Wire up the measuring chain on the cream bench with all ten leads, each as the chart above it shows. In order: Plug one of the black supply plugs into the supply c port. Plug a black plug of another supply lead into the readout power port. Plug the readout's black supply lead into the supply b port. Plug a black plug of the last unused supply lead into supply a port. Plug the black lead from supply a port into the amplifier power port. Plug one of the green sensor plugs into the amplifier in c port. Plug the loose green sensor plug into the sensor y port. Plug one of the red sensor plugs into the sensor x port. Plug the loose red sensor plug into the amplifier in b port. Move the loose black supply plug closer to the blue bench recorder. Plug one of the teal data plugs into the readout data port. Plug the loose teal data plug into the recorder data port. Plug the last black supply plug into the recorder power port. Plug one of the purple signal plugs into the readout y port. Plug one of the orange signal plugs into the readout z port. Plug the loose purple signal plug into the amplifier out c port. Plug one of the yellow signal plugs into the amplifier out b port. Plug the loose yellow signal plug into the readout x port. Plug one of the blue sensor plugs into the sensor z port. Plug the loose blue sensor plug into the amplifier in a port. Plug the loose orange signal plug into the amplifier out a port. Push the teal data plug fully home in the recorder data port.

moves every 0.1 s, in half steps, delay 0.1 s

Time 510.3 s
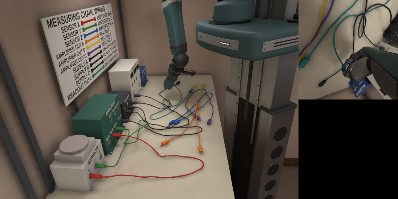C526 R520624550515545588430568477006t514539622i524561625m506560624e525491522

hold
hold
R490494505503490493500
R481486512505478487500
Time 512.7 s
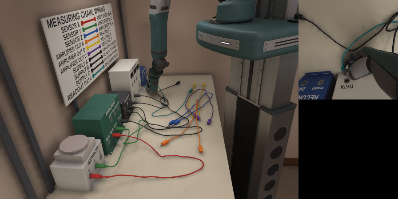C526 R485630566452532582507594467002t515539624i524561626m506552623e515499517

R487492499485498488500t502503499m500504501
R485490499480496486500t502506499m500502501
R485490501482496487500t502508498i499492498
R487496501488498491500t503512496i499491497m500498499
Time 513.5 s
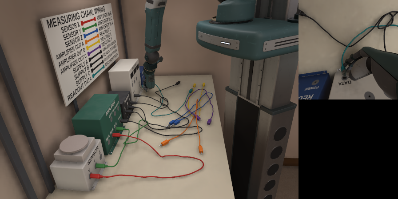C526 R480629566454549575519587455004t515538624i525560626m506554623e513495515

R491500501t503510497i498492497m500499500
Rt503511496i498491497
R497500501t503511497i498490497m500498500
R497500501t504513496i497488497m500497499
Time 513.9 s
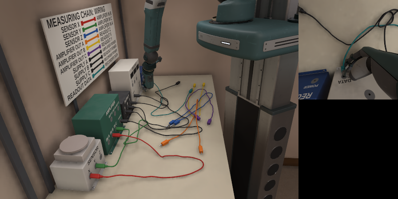C526 R479629566454549574519587454003t515539623i525561626m506554623e513495515

Rt504510497i497489497m500499500
Rt504508497m500501500
hold
Rt504507497i498489496
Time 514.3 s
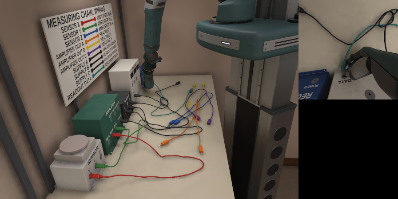C526 R479629566454549574519587454003t515539624i524561627m506553623e513495515

Rt504509497
R497500501502498501500t504511496i498489496m500499499
R496500500t505515495i497487496m500497499
R493498502t505517493i496486495m500496498
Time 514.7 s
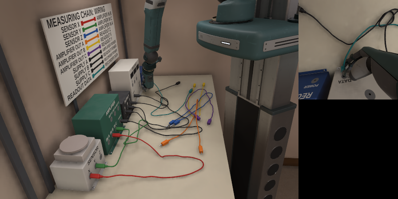C526 R479629566454549574519587455003t515539624i525560626m506553623e513495515

R488498504t505517494
R483496506t505515495m500499500
R479496509t505513495i497485495
R477496509t505512495i498486495m500501500
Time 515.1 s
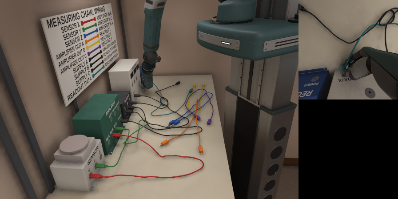C526 R478628567454549574519587454001t515540624i524562627m506550622e512495514

R481500506t505510497i498488496m500502501
R486500503t501510497i498489497
R491500501t501513496i497488496m500501501
R501502496t501512496
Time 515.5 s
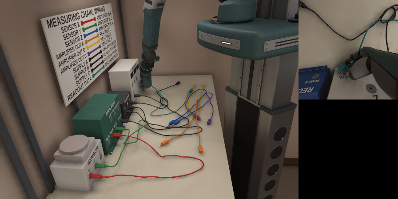C526 R476628568454549574519587454001t515540624i525562627m506550621e512495514

R508504495t502510496i498488496m500501501
R508504495t502508497i498489497m500502501
Rt502503499i498492498m500503502
R501500498t502502500i498493498m500504502
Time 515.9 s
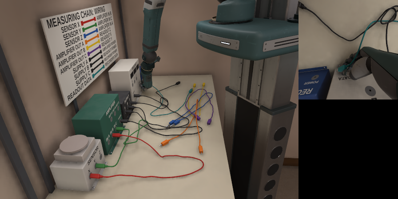C526 R477629567454548574519587455001t514540623i525561627m506552622e512495514

Rt502502500
hold
hold
hold
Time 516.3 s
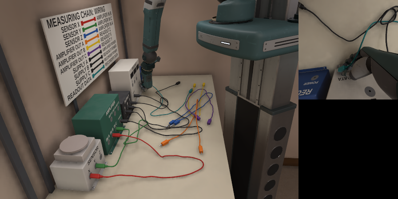C526 R477629567454548574519587455005t514538624i525560626m506555624e512495514

hold
R511500498499506502500
R524500494499512504500
R534498494497514503500
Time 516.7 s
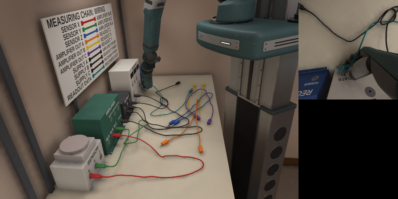C526 R479629566455548575517587454005t514538624i525560626m506555624e513495515

R540500492497516503500
R537500493498516506500
R528500494499514504500
R516500497
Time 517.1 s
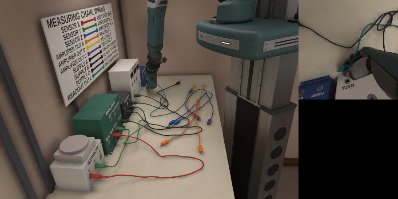C526 R487629565463548579508587451005t514537624i525560626m506555624e515493516

hold
hold
hold
hold
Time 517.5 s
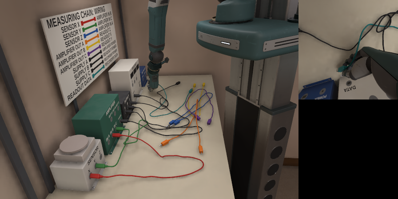C526 R488629565464549580507587451005t514537624i525560626m506555624e516493517

R511496498498512506500
R523490496498526512500
R533486493499536519500
R538484491500544523500
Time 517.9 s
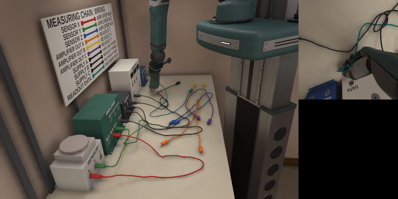C526 R493627564474547584492586450005t514537624i525560626m506555624e517491517

R541482492498548527500t501505498
R541484492498550529500
R538490495499550532500
R536494496501548532500
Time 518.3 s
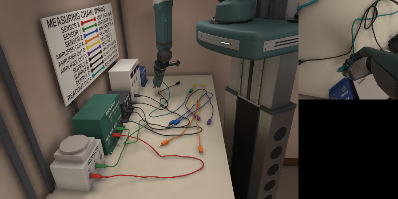C526 R503623563497545589455579459005t513538624i525560626m506555624e520488519

R536498496502546535500t502507498m500499500
R534498496501546537500t503508498i499493498
R531498497501544537500t503509498m500498500
R533500498502542539500t503507498m500499500
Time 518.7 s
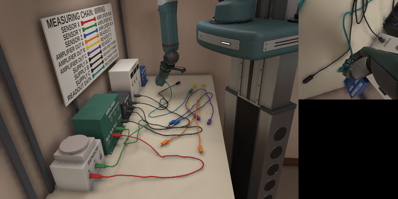C526 R511623562515546587424562480003t513539624i525560626m506554624e523490521

R533500498502542539500t502506498
R533500498501542541500t502505499i498493498m500501500
R533502498501540543500t503504499
R534504496503540544500t503503499i498494498
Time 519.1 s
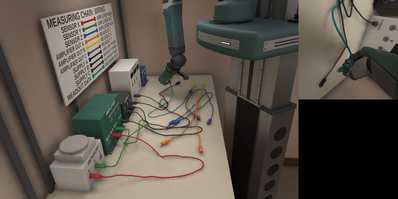C526 R518623561527553581407535508004t513539624i525560626m506554624e527494524

R534506496503538544500
R534510496503536544500
R534510496504534546500t502505499i499495499
R534510494506534547500t502507498
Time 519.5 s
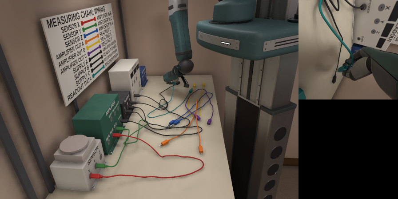C526 R526625560529561573406502535005t514537624i525560626m506555624e533502527

R532514495505530543500
R527518495504524536500i498494498
R517522494503516525500t502505499
R510522495502508516500t502504499
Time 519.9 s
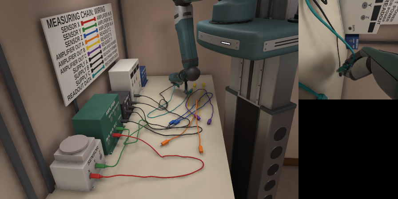C526 R531629559525567570417478551004t513539624i525561627m506555624e537510528

R505522493502504507500
R501520492t503505499
R499516491
R496512494500498500500
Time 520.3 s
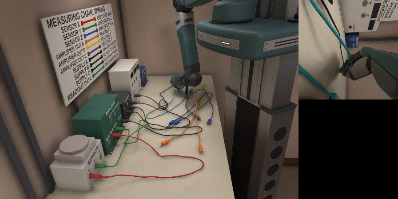C526 R532634557523567570419473552005t514538624i524560626m506555624e538517528

hold
hold
hold
Rt501503499i500497499
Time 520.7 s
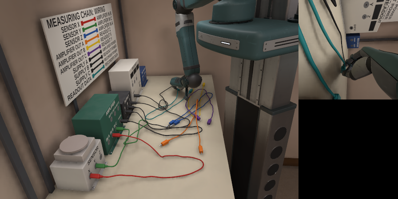C526 R531634557523567570419473552005t514538624i524560626m506555624e537518527

Rt500501500i500499500
Rt500498500i500502500m500502500
Rt500496500i499504500m500504500
Rt501493499i500506499m500507500
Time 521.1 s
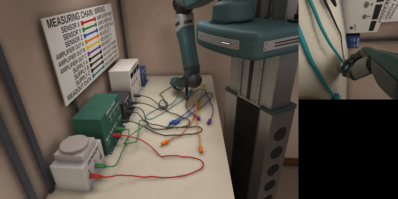C526 R531634557523567570419473552009t513535625i524562627m506556624e537518527

Rt501489500i499509499m500511501
Rt501492500i500505499
Rt501495500i500502500m500506501
Ri500499500
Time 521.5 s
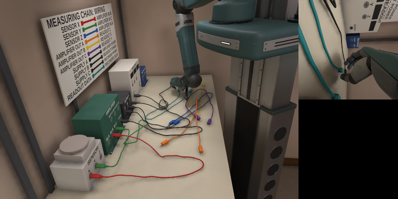C526 R531634557523567570419473552028t515526624i524569626m506568625e537518527

hold
R500498500t500499500i500501500m500501500
R500490500i500501500
R502482501498500499500
R502478501493502502500i500499500
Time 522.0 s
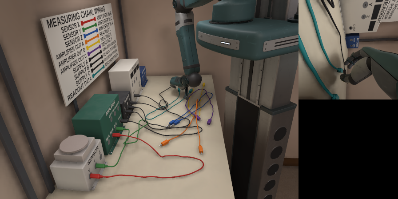C526 R531632557523568570419474552029t515525624i524570626m506569625e537516528

R503478503486504503500
R504484506481508504500
R504490506477508504500
R504494506476510506500
